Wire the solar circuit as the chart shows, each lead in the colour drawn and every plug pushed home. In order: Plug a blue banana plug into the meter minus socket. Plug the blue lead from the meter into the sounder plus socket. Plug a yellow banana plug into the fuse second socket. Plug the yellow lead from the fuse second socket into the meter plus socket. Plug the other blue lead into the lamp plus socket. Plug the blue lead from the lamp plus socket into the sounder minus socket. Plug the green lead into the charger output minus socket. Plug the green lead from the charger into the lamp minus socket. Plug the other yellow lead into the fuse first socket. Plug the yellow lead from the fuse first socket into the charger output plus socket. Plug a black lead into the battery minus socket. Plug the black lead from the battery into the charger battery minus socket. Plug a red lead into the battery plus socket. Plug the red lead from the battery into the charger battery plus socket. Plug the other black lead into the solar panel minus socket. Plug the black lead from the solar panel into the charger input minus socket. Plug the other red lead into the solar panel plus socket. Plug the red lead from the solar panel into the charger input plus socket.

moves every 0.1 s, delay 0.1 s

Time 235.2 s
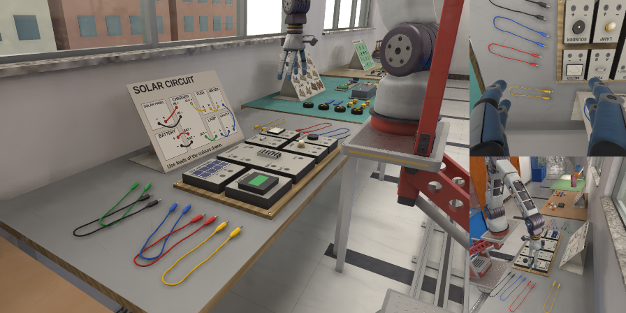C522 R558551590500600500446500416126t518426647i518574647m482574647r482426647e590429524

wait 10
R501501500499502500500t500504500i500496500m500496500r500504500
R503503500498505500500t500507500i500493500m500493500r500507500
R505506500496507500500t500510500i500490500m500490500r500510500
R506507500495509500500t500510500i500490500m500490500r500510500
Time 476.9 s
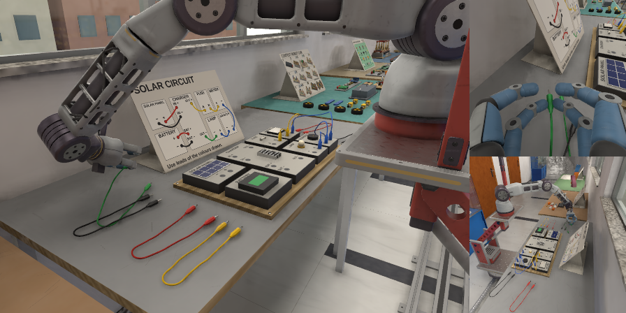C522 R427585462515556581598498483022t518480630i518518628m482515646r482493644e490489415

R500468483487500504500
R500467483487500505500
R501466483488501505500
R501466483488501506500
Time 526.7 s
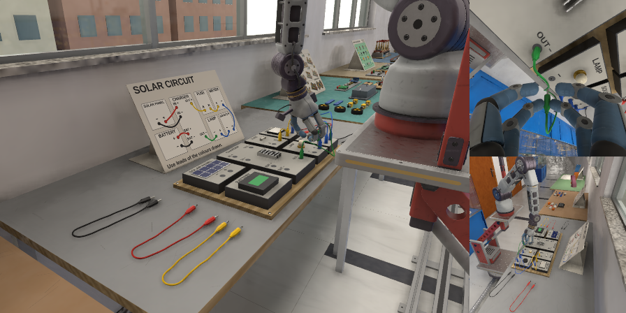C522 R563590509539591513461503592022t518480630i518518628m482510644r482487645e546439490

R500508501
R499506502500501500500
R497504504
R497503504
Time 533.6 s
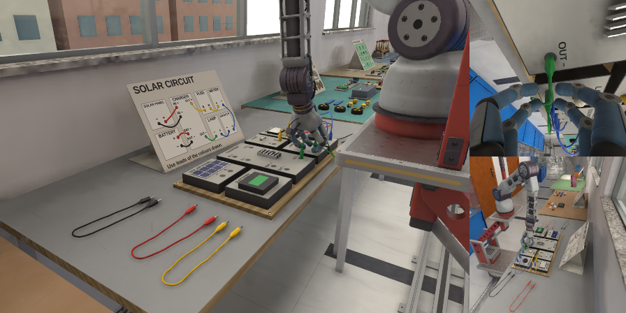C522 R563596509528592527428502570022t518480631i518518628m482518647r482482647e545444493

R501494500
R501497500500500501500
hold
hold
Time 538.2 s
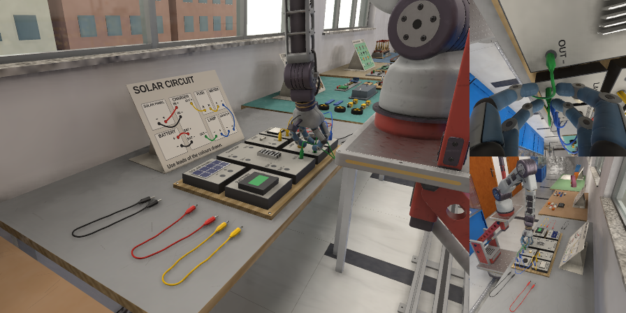C522 R564596509526593527428500570022t518480630i518518628m482516646r482484645e546443493

Rm500502501
Rr500500501
Rm500499500
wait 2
R499495500
R498490499
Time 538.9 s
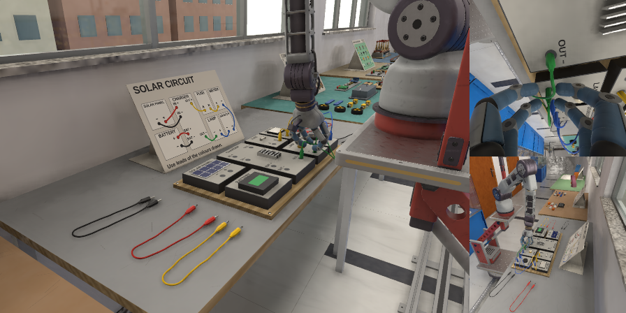C522 R564595509526593527428500570022t518480631i518518628m482518647r482482647e547442493

R497483499
R495479498499499502500
R490475496497498505500
R485474494496496508500
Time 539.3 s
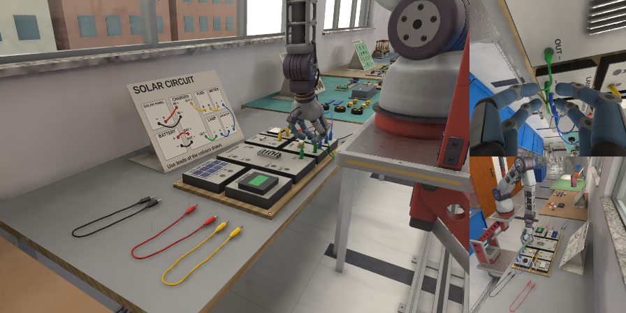C522 R561587508523594526427499569022t518480631i518518628m482518647r482482647e550434487

R481477492494494510500
R479482492493492512500
R477486491492492513500
R476486490491491512500
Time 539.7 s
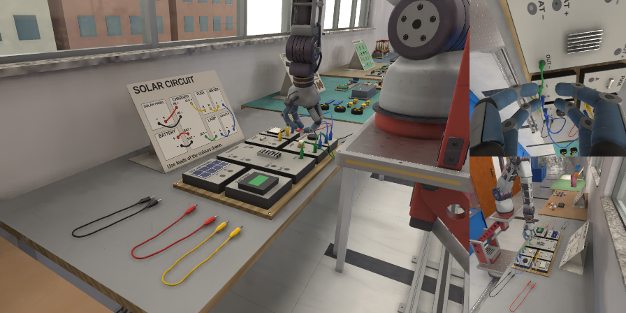C522 R552579504506598519422493562022t518480631i518518628m482518647r482482647e557424480

R475485490490489512500
R473485490490487512500
R475487487490485510500
R477490484491483507500
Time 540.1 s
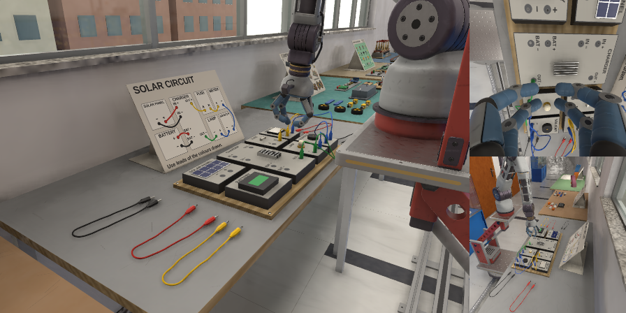C522 R542574499489599505413488548022t518480631i518518628m482518647r482482647e561420476

R481493481492482504500
R482496479492481503500
R484499478493480502500
R486500479494480501500
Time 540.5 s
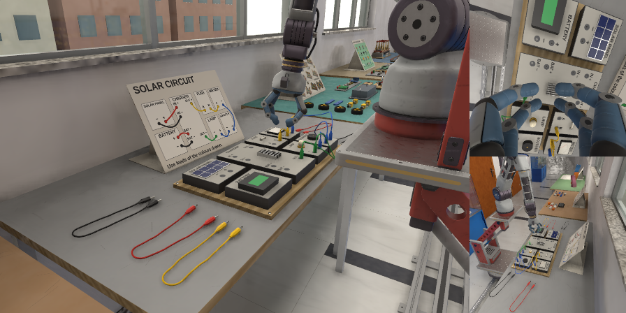C522 R534572490485599491404488525022t518480631i518518628m482518647r482482647e558419474

R487500479494480500500
R487500480494480500500
R487501481495480500500
R487501482495480499500
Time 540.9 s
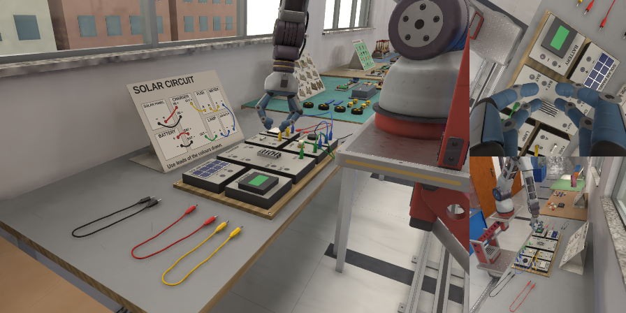C522 R529572481490597480401489498022t518480631i518518628m482518647r482482647e553420472

R488501481495480499500
R488501481496479499500
R488501481496479499500
R487502482496480498500
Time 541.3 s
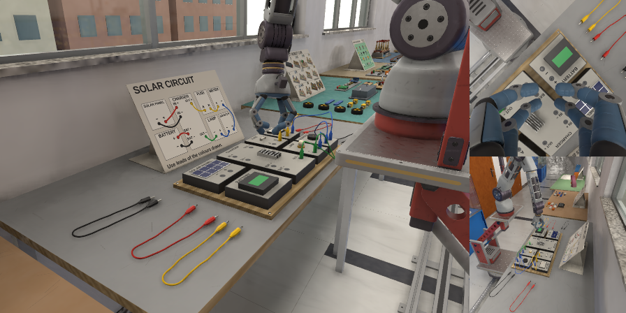C522 R525572473499596473405490470022t518480631i518518628m482518647r482482647e547422469

R488502482497480498500
R489501482497480498500
R488500483497480497500
R487501484497480497500
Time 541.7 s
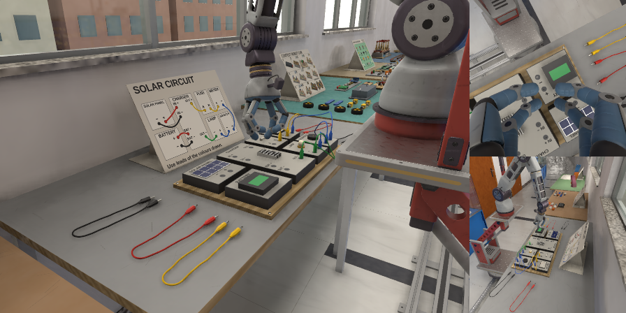C522 R520572466510595470417492445022t518480631i518518628m482518647r482482647e540424465

R488501484498479497500
R489502484498479497500
R488501484498480497500
R487501484499480497500
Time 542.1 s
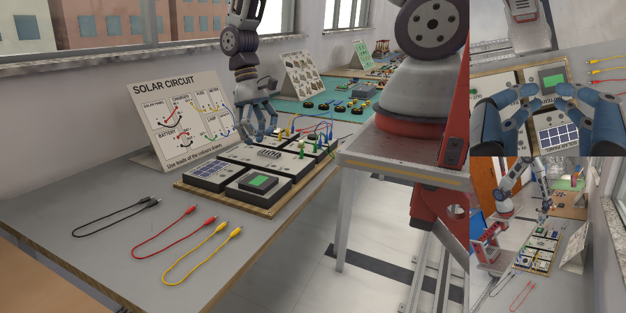C522 R516573460523593472436493424022t518480631i518518628m482518647r482482647e532427459

R487501485499480497500
R487502484499479496500
R487502484499479495500
R488503483500480495500
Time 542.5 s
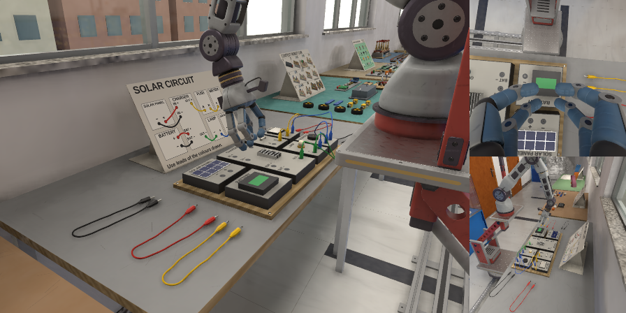C522 R511573453535591480460495408022t518480631i518518628m482518647r482482647e525430451

R489505484500481494500
R489506484500481493500
R490508484500481492500
R491509484500481492500
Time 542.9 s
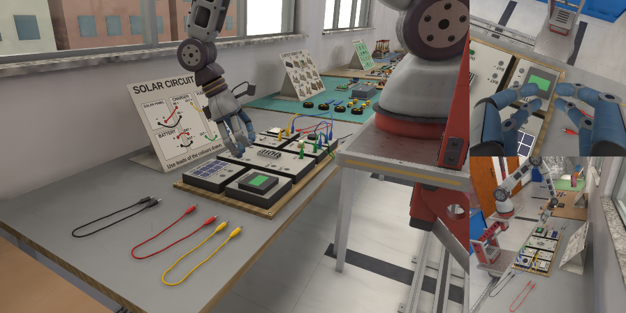C522 R507576447548587491486498401022t518480631i518518628m482518647r482482647e516435442

R492511484500481491500
R492511483501481491500
R492511483502481491500
R492511483503482491500
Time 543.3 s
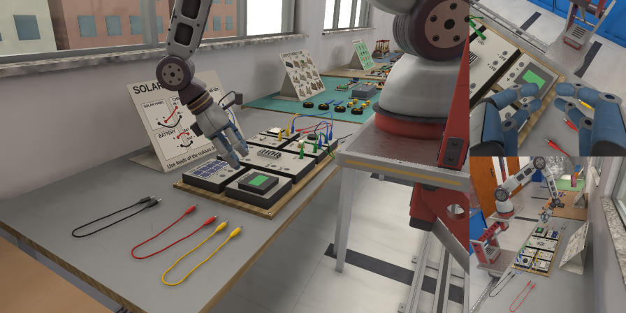C522 R504580441559581507513499401022t518480631i518518628m482518647r482482647e508444432

R492512484503482490500
R492511484503482490500
R492511484504482491500
R492512483505482491500
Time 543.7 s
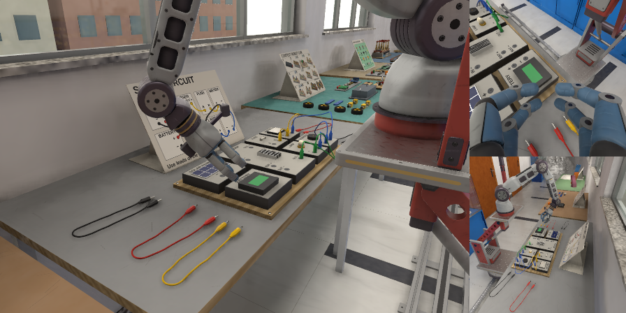C522 R501584435565571526537500407022t518480631i518518628m482518647r482482647e501454419

R492512483505482491500
R492512483505482491500
R492511482506482491500
R492512481507482491500
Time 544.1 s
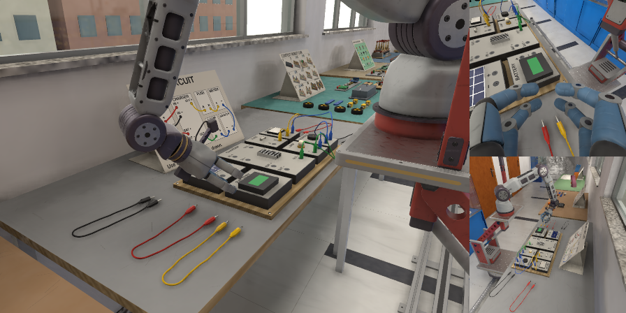C522 R498588429564560548559501419022t518480631i518518628m482518647r482482647e497465405

R492513480507482491500
R492514480507483492500
R493517482507485494500
R495519485506488495500
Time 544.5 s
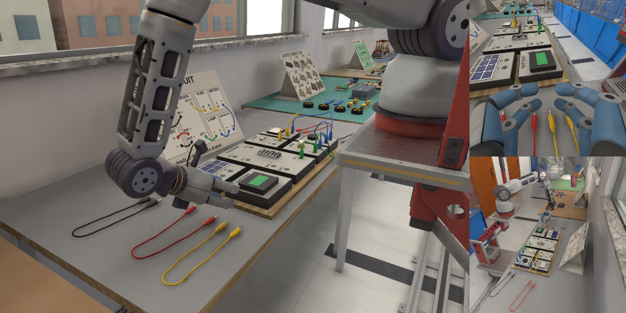C522 R495594421556548567577500436022t518480631i518518628m482518647r482482647e496478390

R498519490504492497500
R499516494502495498500
R500509498
R500504499
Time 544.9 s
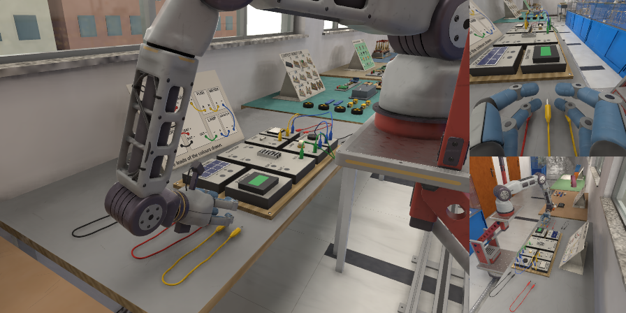C522 R494600418552543574582500442022t518480631i518518628m482518647r482482647e496486385

hold
hold
Rm500498500r500502500
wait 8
R500501500
R499503500501499500500
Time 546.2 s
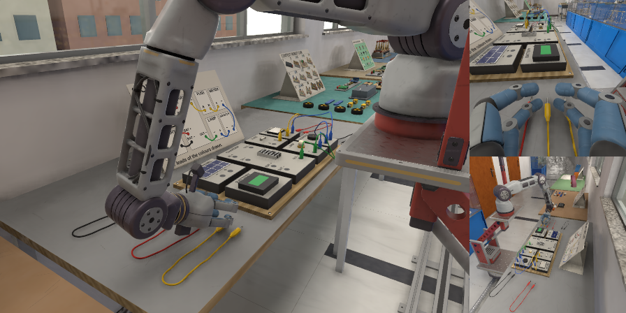C522 R494600418552543574582500442022t518480631i518518628m482516647r482484647e496486385

R498505500
R498505500
R499505500
R499506499
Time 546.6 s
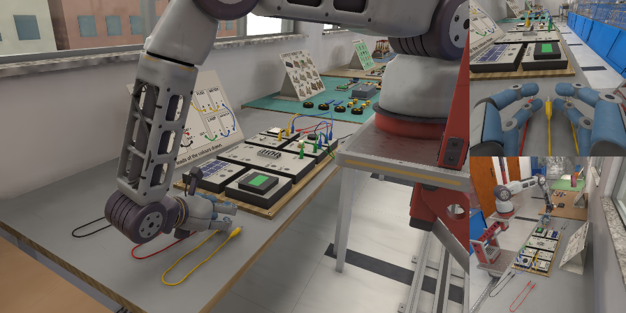C522 R493602418552542575582501443022t518480631i518518628m482516647r482484647e496489384

R499506499
R498506499500499500500
R498506500
R499506500
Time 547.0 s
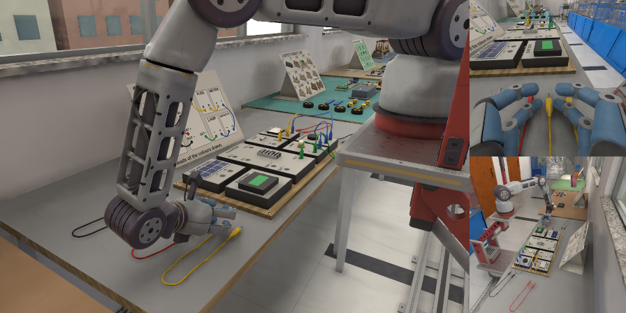C522 R492604418551542575583501444022t518480631i518518628m482516647r482484647e496491384

R499505500
R500504500
R500503500
R500502500
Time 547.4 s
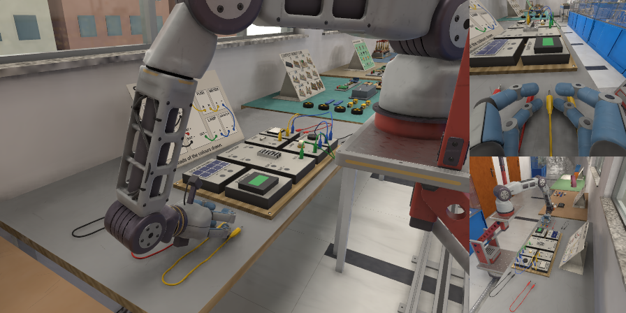C522 R492606418551542575583501444022t518480631i518518628m482516647r482484647e496493384

R500502499
R500502500
R500502500
R500502500
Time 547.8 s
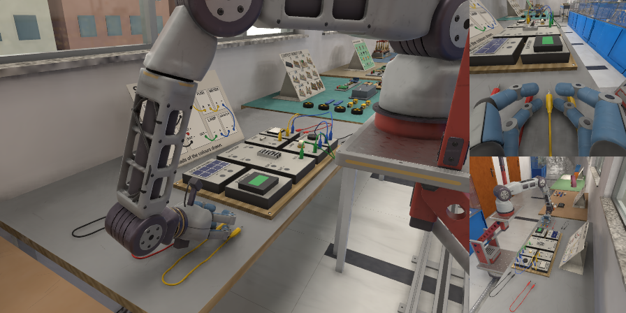C522 R492607418551542575583501444022t518480631i518518628m482516647r482484647e495494384

R500502500
R500502500
R500500500
hold
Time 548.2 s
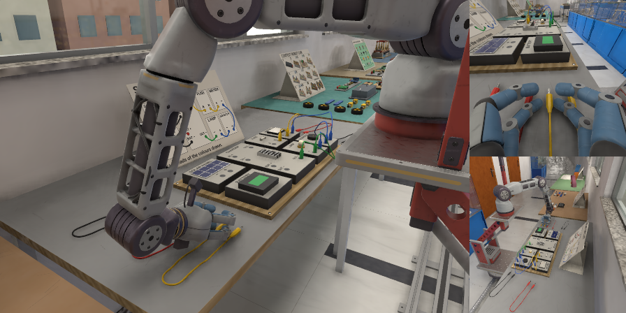C522 R492607418551542575583500444022t518480630i518518628m482516646r482484647e496494384

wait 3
Rm500500501
hold
R500501500
R500502501
Rm500501500
Rm500501499
Rm500501499
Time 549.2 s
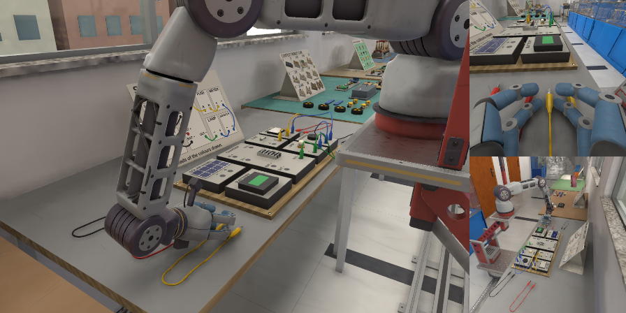C522 R492607418551542575583500444022t518480631i518518628m482516647r482484647e495494384

Rm500501499
hold
Rr500499501
Rm500499501
Rm500499502r500498501
Rm500497502
